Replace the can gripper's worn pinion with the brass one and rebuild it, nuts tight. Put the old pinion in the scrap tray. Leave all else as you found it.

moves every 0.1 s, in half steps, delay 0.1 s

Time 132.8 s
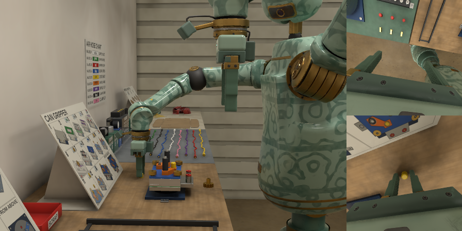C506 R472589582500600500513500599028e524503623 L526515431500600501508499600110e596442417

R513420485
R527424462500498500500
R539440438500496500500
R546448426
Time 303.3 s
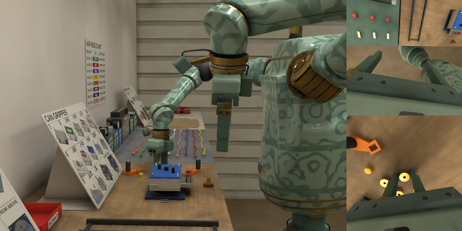C506 R490593594500600500553500585033e532497637 L523532434502594533521467592110e592473395

L474556556524528499500e438604468
L470554569521532500500e426602479
L470550582517538501500e410594492
L465542588515542504500e403588507
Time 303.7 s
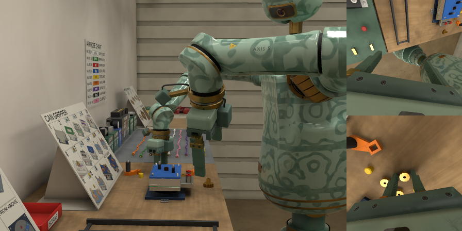C506 R490593594500600500553500585033e532497637 L517544449512588547542453578110e575496390

L457532592509544511500e394574520
L453524596504546514500e388556534
L453512599499548517500e381532549
L459506599492548519500e386520558
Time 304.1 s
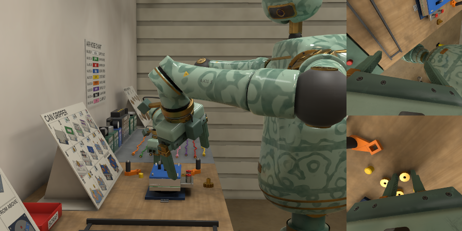C506 R490593594500600500553500585033e532497637 L508550470522587544570455555110e550509398

L463502597488548521500e389502566
L468498591486546522500e400488572
L470492582484544523500e413476573
L475488573482540524500e425466573
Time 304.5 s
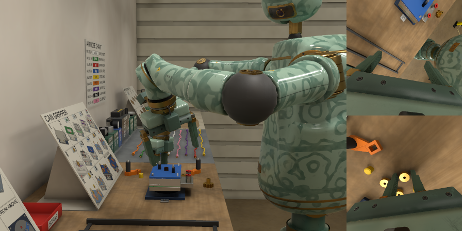C506 R490593594500600500553500585033e532497637 L500550490520594527592472529110e528507414

L479488566481536523500e437466572
L482488555482532521500e448464571
L484488547483528520500e460464563
L488488537485524518500e469468555
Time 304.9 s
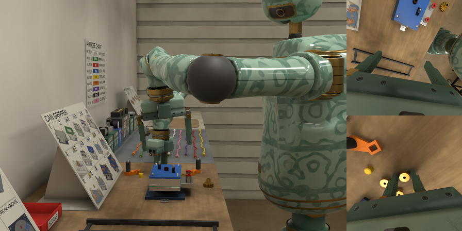C506 R490593594500600500553500585033e532497637 L496548503509599509599490507110e516499430

L490490528487518515500e478470544
L493492520490514512500
L497494513494508508500
L499496507497504503500
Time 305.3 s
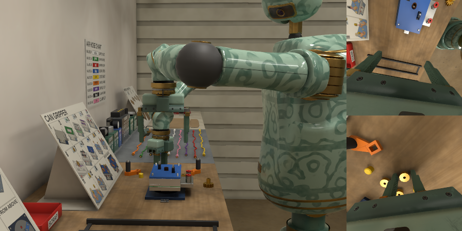C506 R490593594500600500553500585033e532497637 L495546508500600500600500496110e512494437

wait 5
L501498498
hold
hold
hold
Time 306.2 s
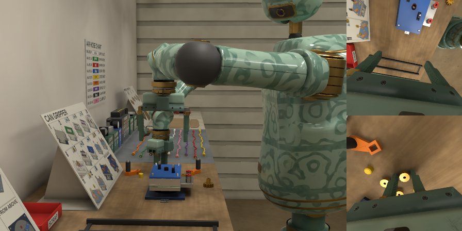C506 R490593594500600500553500585033e532497637 L495546508500600500600500496110e512494437

L501508514
L503518531
L503532555
L503542574499500502500
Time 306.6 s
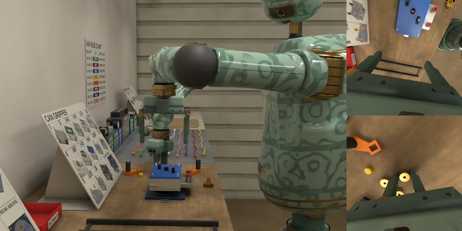C506 R490593594500600500553500585033e532497637 L495550515500600500600500496110e510496444

L503548583
L503550586
L503550583
L504550576
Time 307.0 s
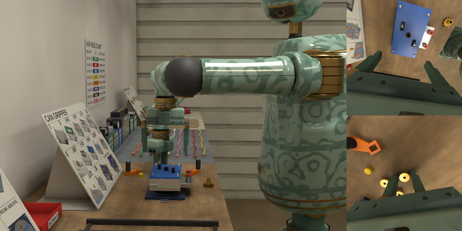C506 R490593594500600500553500585033e532497637 L496561533500600499600500496110e506502462

L503544552
L502536525
L502520507
hold
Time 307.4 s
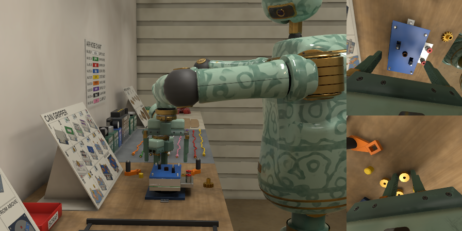C506 R490593594500600500553500585033e532497637 L496569540500600499600500496110e506508469

hold
hold
hold
hold
L500514503
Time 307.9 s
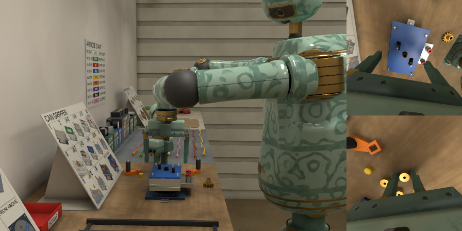C506 R490593594500600500553500585033e532497637 L496569540500600500600500496110e506508469

L500528506
L502534504
L502530501
L503518500
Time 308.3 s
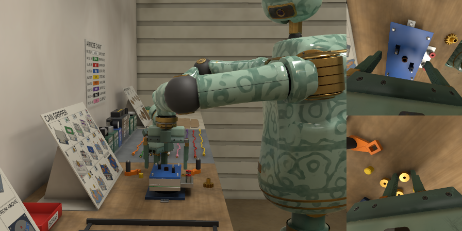C506 R490593594500600500553500585033e532497637 L496576541500600500600500496110e507512470

L500506500
hold
hold
L503500500500500500460
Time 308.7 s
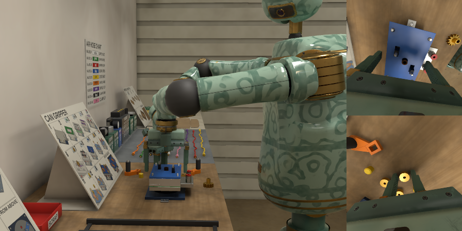C506 R490593594500600500553500585033e532497637 L496577541500600500600500496110e507513470

L503500500500500500460
L501498498500500500460
L500498500500500500490
L500498500500500500490
L500498500500500500490
hold
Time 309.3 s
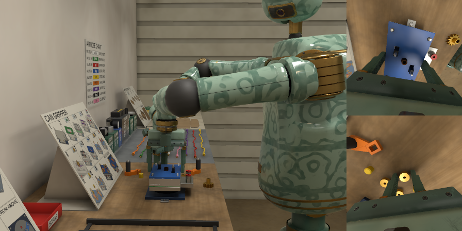C506 R490593594500600500553500585033e532497637 L496577541500600500600500496092e507513470

hold
L500488500
L502478501
L502470501
R502496501 L501466498
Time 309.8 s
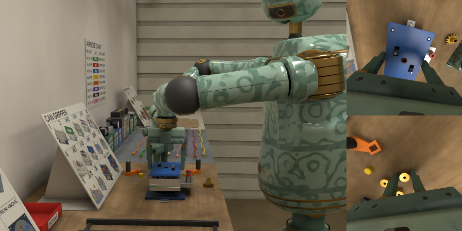C506 R490593594500600500553500585033e532497637 L496573541500600500600500496092e506510470

R502484501 L501464498
R502468494500496500492 L502462494
R504452470500488500500 L500466466
R508446444500480500500 L499470433
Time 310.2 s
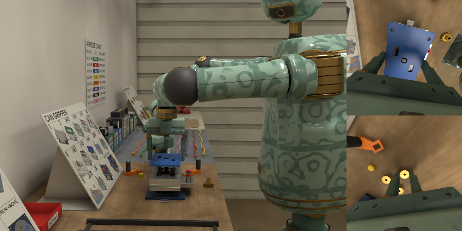C506 R491587592500600500549500587025e533493636 L496566538500600500600500496092e506505466

R509450421500476500500 L498476409e508492413
R511456410500474500500 L497480401500498500500
R513458407501474498500 L498482399
R512458408500474500500 L500482401
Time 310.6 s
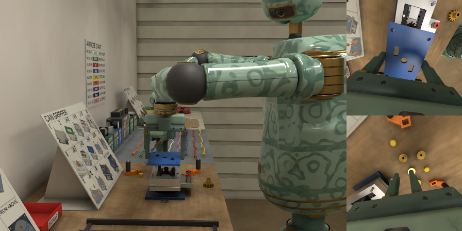C506 R492577573500600500531500595025e527487627 L495561518499600500600501497092e509503446

R512460408500474500500 L500482401
R513460407500474500500 L499482402
R512458408498476499500 L499484402
R512464411498476499500 L499488408
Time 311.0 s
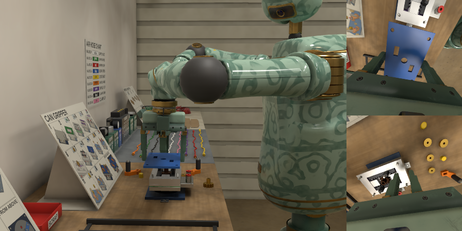C506 R495568553500600500512500599025e522482613 L494558496499600500600501496092e517501427

R510488422500474500500 L500502438
R508516441500476500500 L500516469
R504536470500484500500 L499514489
R501542493499492502500
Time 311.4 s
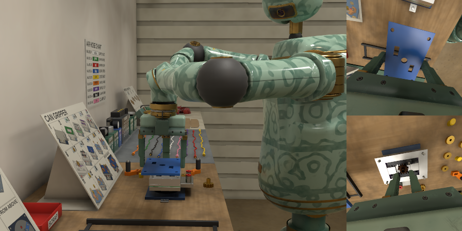C506 R496570540500600501496499600025e519484602 L494560487499600500600501496092e522503420

R500536500
R502528501
R502516501
R500506500
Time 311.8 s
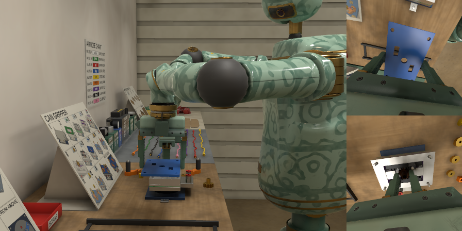C506 R496576540500600500495500600025e518488601 L494560487499600500600501496092e522503420

hold
hold
R503500500500500500475
hold
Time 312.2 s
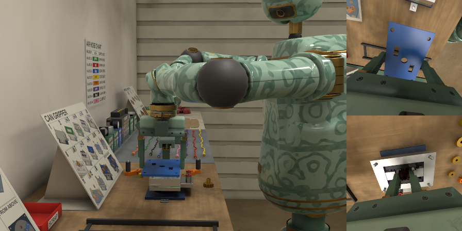C506 R496576540500600500495500600013e518489601 L494560487499600500600501496092e522503420

hold
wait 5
R502488501
R502476501
R500462500
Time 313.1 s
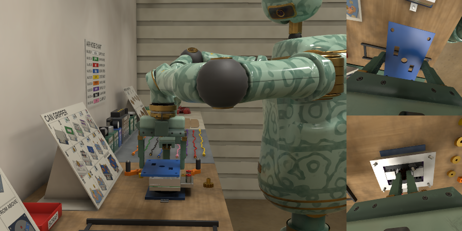C506 R496575540500600500495500600013e518487601 L494560487499600500600501496092e522503420

R500454503500502500500
R496446520500506500500
R492446543500508500500
R486478569500510500500
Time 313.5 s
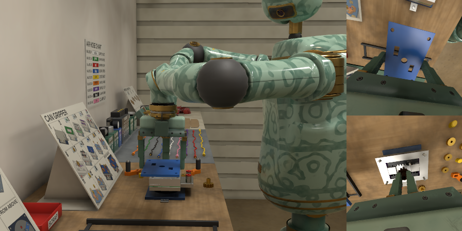C506 R495565543499600500497500600013e521480607 L494560487499600500600501496092e522503420

R479516590501510498500
R476536597501510498500
R477536598500510500500
R479534597500510500500
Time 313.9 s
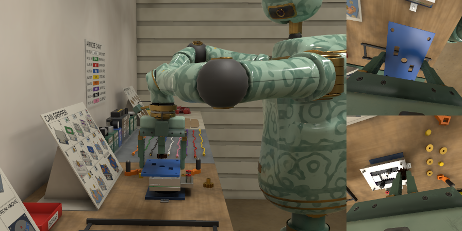C506 R491568563500600500505500600013e525483621 L494560487499600500600501496092e522503420

R479534600502510501500
R477534598502510501500
R477534598500510500500
R477536598500510500500
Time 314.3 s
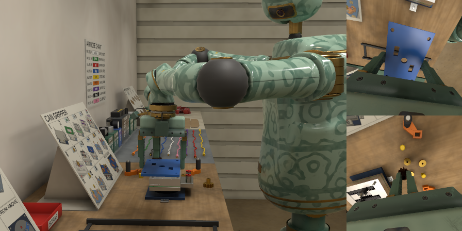C506 R486576584500600500513500599013e530488633 L494560487499600500600501496092e522503420

R480536595502510501500
R481538581502510501500
R487540562502508501500
R493536533502506501500
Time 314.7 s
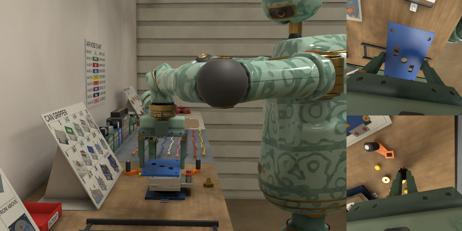C506 R482585603500600500520500598013e534494638 L494560487499600500600501496092e522503420

R498526509
R501514498500500500500
R501504498
hold
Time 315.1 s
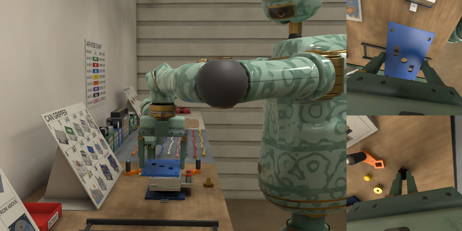C506 R481590606500600500522500598013e534497638 L494560487499600500600501496092e522503420

R500500500500500500515
R500500500500500500512
hold
hold
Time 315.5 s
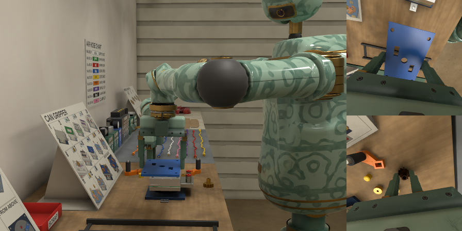C506 R481590606500600500522500598025e534497638 L494560487499600500600501496092e522503420

hold
hold
R503480500
R507466495
R530468470500496500500
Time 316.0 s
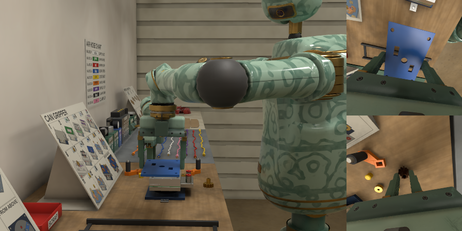C506 R481586606500600500522500598025e534495639 L494560487499600500600501496092e522503420

R558480444500494500500
R571486431500494500500
R576490428500492500500e502498501
R577492427500492500500
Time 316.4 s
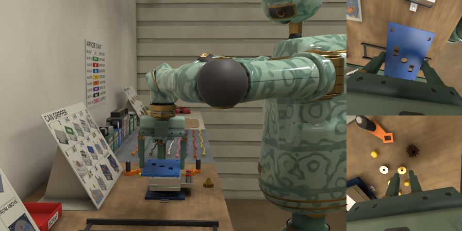C506 R495583592500600500516500599025e536491640 L494560487499600500600501496092e522503420

R577494427498494499500
R577492427498494499500
R579492425498492499500
R576492425500492500500
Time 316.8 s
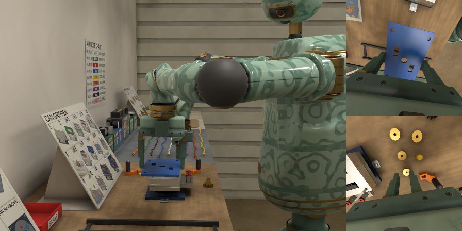C506 R512581575499600500511500599025e532491635 L494560487499600500600501496092e522503420

R577494427500494500500
R576492428498494499500
R571494431498494499500
R550510453500494497500
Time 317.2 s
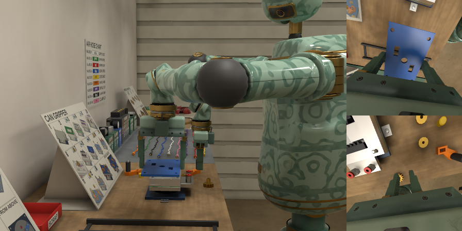C506 R528580560499600500507500600025e525492624 L494560487499600500600501496092e522503420

R525522477
R509516492
hold
hold
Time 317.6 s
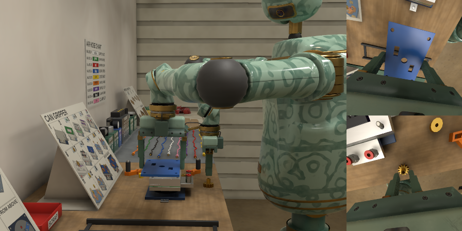C506 R531583557500600500505500600025e523495620 L494560487499600500600501496092e522503420

hold
hold
R500512500
R500526497
R500530497
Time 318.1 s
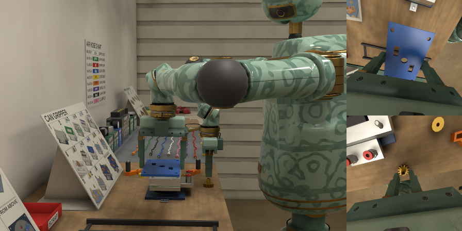C506 R531586556501600500505500600025e522497620 L494560487499600500600501496092e522503420

R498526499
R502516501
R502506501
hold
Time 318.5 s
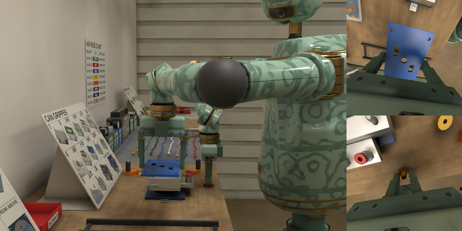C506 R531590556500600500505500600025e522500619 L494560487499600500600501496092e522503420

hold
R501498498499500502475
hold
hold
hold
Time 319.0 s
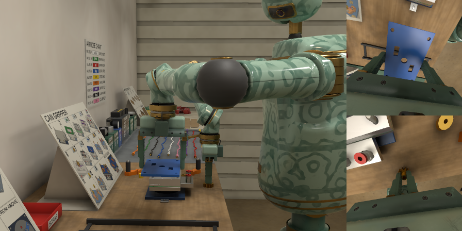C506 R531590556500600500505500600013e522500619 L494560487499600500600501496092e522503420

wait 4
R502482501
R498460499
R485436493500504500500
R469422484501506498500
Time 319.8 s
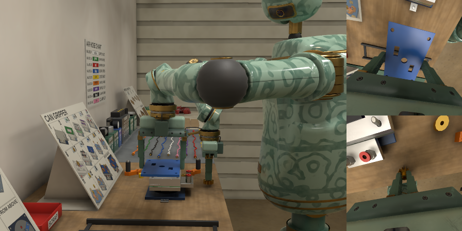C506 R530584556500600500505501600013e523494620 L494560487499600500600501496092e522503420

R444430474501508498500
R423448464500508500500
R414456459500508500500
R413456458500508500500
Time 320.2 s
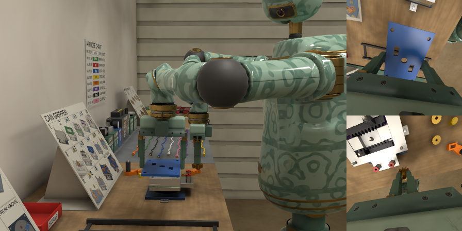C506 R516570550500600500511500599013e522486615 L494560487499600500600501496092e522503420

R413456458499508502500
R417464462499508502500
R444504474500508503500
R473542488500506503500
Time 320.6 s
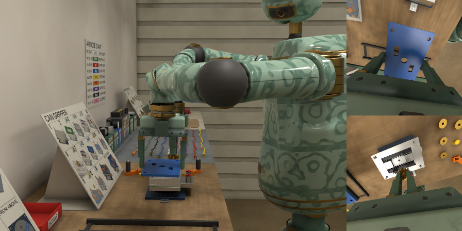C506 R498563541501600500518500598013e519485605 L494560487499600500600501496092e522503420

R491550498
R500540503
R502520501
R503506500
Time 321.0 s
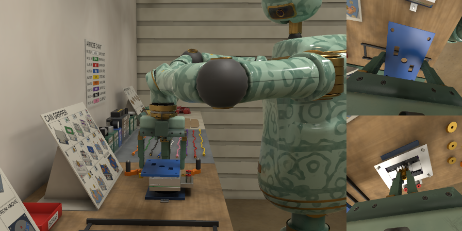C506 R496572540500600500519500598013e518490604 L494560487499600500600501496092e522503420

hold
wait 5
R502500501
R502502501
R502506501
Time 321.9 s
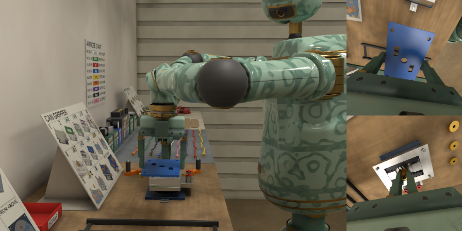C506 R496573540500600500519500598013e518491604 L494560487499600500600501496092e522503420

R500508500
R501508498
R503508500
R502508501
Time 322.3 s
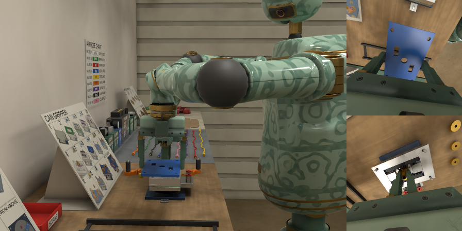C506 R496575540500600500519500598013e518492603 L494560487499600500600501496092e522503420

R502508501
R500508500
R500506500
hold
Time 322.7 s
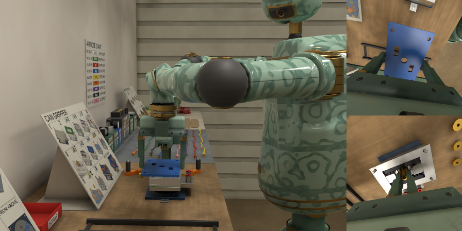C506 R496577540500600500519500598013e518493603 L494560487499600500600501496092e522503420

hold
R500498500
hold
hold
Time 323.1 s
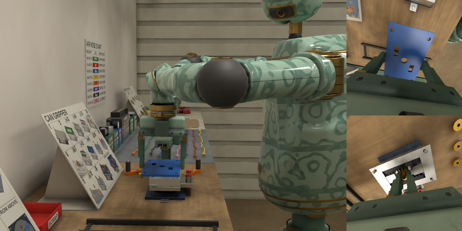C506 R496577540500600500519500598013e518493603 L494560487499600500600501496092e522503420

hold
R502500501500500500515
R503500500500500500512
hold
R501500498
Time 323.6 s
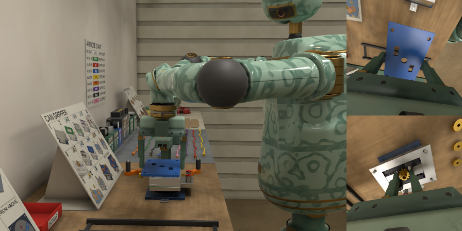C506 R496577540500600500519500598025e518493603 L494560487499600500600501496092e522503420

hold
hold
R502494501
R502480501
R500462506500500500508
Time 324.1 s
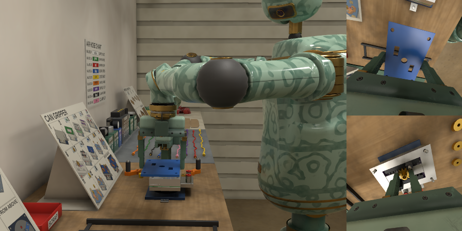C506 R496575540500600500519500598025e518492603 L494560487499600500600501496092e522503420

R499446520
R496452541 L502498507
R495488569 L502500525
R492518587 L502502551
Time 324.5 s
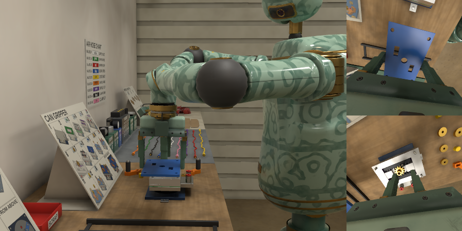C506 R495567549500600500519500598033e521487612 L494560489499600500600501497092e521503422

R490530593 L501502582
R490530593 L503504602500502500500
R490530593 L505506609
R490530593 L507506610
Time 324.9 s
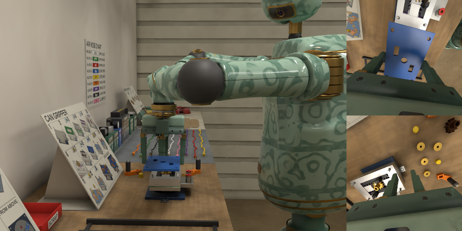C506 R493574570500600500519500598033e526489627 L495562510500600499600500496092e511502439

R490530593 L507504610
R492530590 L504504610
R492534584 L504506608
R493538570 L504512592
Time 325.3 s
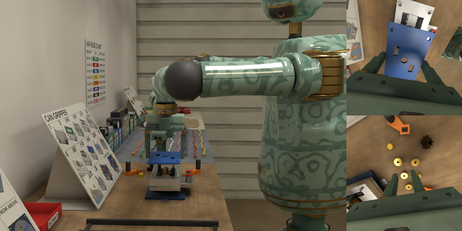C506 R491581589500600499519500598033e533493637 L496563534500600499600500496092e506503462

R496536539 L503524555
R498528512502500501500 L502532520
R501514498 L502528501
L501518498
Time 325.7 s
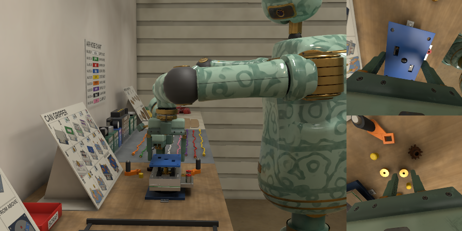C506 R490588594500600500519500598033e534497639 L496569541500600500600500496092e506507470

L502508501
hold
L501498498
hold
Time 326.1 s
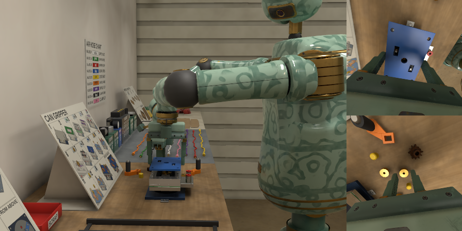C506 R490588594500600500519500598033e534497639 L496571541500600500600500496092e506508470

hold
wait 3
L500500500
L500502500
L503504500
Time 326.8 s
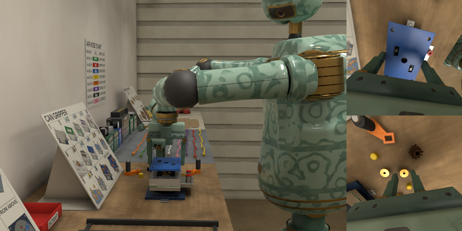C506 R490588594500600500519500598033e534496639 L496571541500600500600500496092e506508470

L503504500
L501506498
L500508500e501514498
L500508500
